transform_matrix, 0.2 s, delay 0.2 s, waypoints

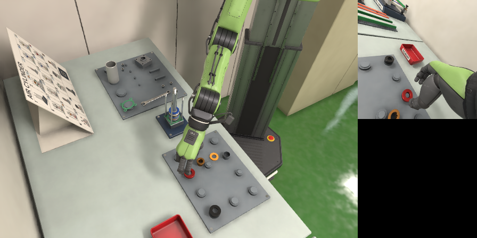R 618 -290 77, 0 0 -100, 94 -35 0, 48, tips 15 15 125, 24 78 125, 7 78 125, -10 40 66. Base. Camera 1102 -274 881, -63 -8 -77, -16 99 3
matrix: 0.347 0.938 -0.002 0.618 0.938 -0.347 0.002 -0.290 0.001 -0.003 -1.000 0.077; gripper: 0.048; thumb: 0.015 0.015 0.125; index: 0.024 0.078 0.125; middle: 0.007 0.078 0.125; ring: -0.010 0.040 0.066
base: 0.000 0.000 0.000

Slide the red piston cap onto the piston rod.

matrix: 0.348 0.938 -0.002 0.618 0.938 -0.348 0.001 -0.290 0.000 -0.002 -1.000 0.033; gripper: 0.047; thumb: 0.015 0.016 0.125; index: 0.024 0.077 0.125; middle: 0.006 0.079 0.125; ring: -0.010 0.041 0.066
base: 0.000 0.000 0.001
